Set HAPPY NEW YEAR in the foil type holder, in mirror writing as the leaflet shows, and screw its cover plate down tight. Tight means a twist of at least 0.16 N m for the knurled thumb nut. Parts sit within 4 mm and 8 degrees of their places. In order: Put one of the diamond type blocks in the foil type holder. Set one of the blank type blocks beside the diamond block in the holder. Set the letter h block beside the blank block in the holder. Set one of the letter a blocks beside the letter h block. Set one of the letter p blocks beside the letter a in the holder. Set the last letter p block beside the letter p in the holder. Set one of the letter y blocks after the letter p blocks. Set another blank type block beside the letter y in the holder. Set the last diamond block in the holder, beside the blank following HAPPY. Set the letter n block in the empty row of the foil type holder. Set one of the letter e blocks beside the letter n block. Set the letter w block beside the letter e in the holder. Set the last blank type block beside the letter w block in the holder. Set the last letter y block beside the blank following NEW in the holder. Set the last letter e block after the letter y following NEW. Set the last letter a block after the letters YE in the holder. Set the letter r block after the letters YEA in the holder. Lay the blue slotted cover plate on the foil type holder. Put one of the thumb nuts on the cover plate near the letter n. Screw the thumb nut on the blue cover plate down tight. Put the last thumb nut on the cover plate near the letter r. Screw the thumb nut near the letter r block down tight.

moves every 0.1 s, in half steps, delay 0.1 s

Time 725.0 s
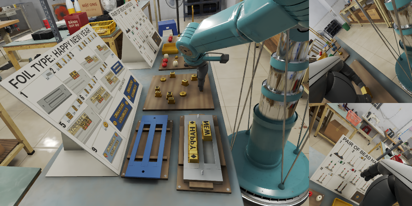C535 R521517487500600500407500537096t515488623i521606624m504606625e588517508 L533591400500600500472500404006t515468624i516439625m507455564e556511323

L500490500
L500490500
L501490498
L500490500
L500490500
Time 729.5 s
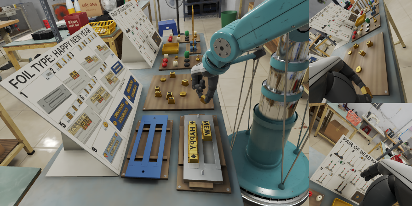C535 R521517487500600500407500537096t515488623i521606624m504606625e588517508 L529584371500600500547500412006t515468624i516439625m507455564e572492303

Le508504499
hold
hold
hold
L500500500500498500500
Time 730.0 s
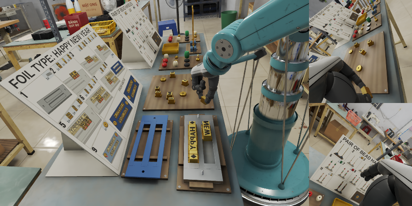C535 R521517487500600500407500537096t515488623i521606624m504606625e588518508 L530584370500600500548500412006t515468624i516439625m507455564e573492303

L500500497500496500500
L499500494500494500500e519508502
L500500490500492500500e524510501
L500502487500490500500e527510500
L498502486500488500500e529512502
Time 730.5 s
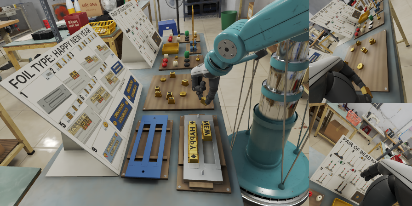C535 R521517487500600500407500537096t515488623i521606624m504606625e588517508 L529584369500600500552500415006t515468624i516439625m507455564e577493303

L496500485500488500500e532512504
L498500486500488500500e533514502
L498500486500488500500e532514504
L498500483500488500500e534512505
L499498482499488502500
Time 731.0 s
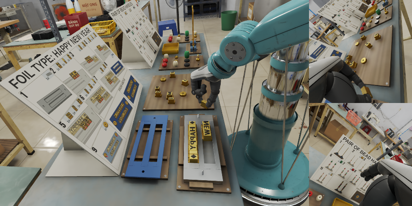C535 R521517487500600500407500537096t515488623i521606624m504606625e588517508 L529584364500600501562501422006t515468624i516439625m507455564e587497304

L500500480499486502500
L499500482500486500500e532514507
L496498482500488500500t502494499e531514508
L498500483498488499500e530514510
L498500483500486500500e530514513
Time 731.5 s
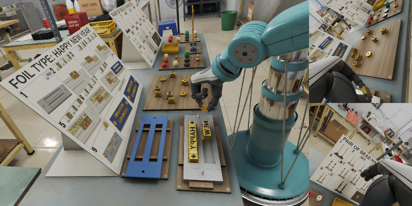C535 R521517487500600500407500537096t515488623i521606624m504606625e588517508 L528584360500600501570501429006t516468624i516439625m507455564e593499305

L499502482500486500500e532516514
L499500482500488500500e529516514
L498500483499488502500e529516514
L498500483499488502500e528516516
L499500484500488500500e527516518
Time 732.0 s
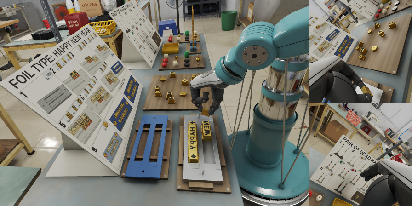C535 R521517487500600500407500537096t515488623i521606624m504606625e588517508 L528585355499600500579501439006t516468624i516439625m507455564e603504309

L499500484500488500500e526516519
L498500483500486500500t500494498e524516521
L498500483498486499500e523516520
L496500485500488500500e522518521
L496498485500488500500e522518521
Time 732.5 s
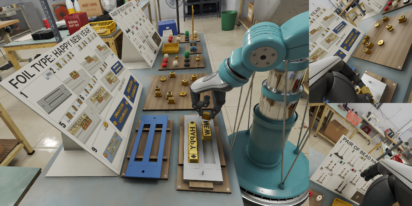C535 R521517487500600500407500537096t515488623i521606624m504606625e588517508 L527585351500600500585500448006t516468624i516439625m507455564e608507313

L496498485500488500500e520518523
L496500485500488500500e518518523
L496500485500486500500e516518525
L496500485500486500500e515516524
L498500486499488502500e515516524
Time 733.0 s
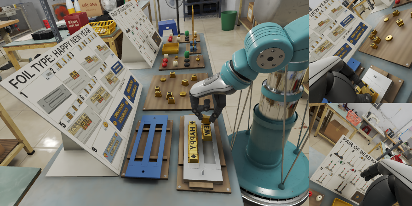C535 R521517487500600500407500537096t515488623i521606624m504606625e588517508 L526584346500600501591500459006t516468624i516439625m507455564e614513321

L499500484499488502500e515518526
L499500484500488500500e514518528
L498500483500488500500t499494499e511516526
L498500483498488499500e509516524
L496500482498486499500e508516526
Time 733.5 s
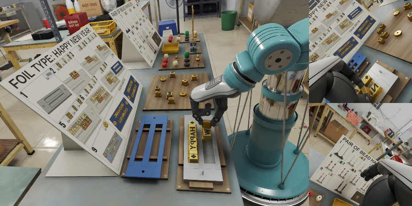C535 R521517487500600500407500537096t515488623i521606624m504606625e588517508 L526584342500600500595500469006t515468624i516439625m507455564e617517327

L498500483500486500500e508516526
L499500484500488500500e508516526
L500500483500488500500e507516528
L500500483500488500500e506514529
L499502482500488500500e502514527
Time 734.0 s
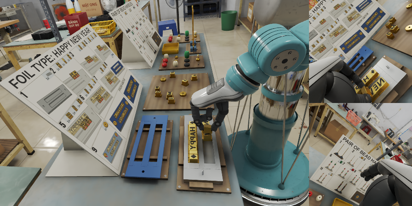C535 R521517487500600500407500537096t515488623i521606624m504606625e588517508 L526584337500600501598500481006t515468624i516439625m507455564e619521334

L498502483500488500500e501516526
L497504488499490502500e499516524
L497506490498492499500e498514523
L499508494
L500510497500498500500
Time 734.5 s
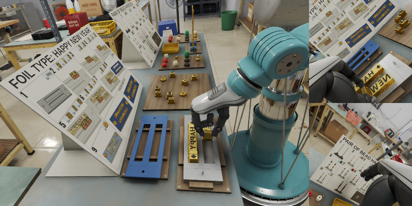C535 R521517487500600500407500537096t515488623i521606624m504606625e588517508 L525586334500600500599500489006t515468624i516439625m507455564e618524340

L500510500
L500508500
L500506500
hold
L500500500
